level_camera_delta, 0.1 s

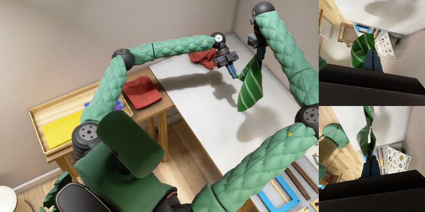R 402 1092 1017, 12 97 -23, 89 0 46, 2. L 341 1353 1129, 41 48 -78, 89 0 47, 2. Base. Camera 1620, -3 82 57, 100 4 0

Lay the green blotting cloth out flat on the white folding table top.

R500500501500500499498 L501501499499500500498 B500500500
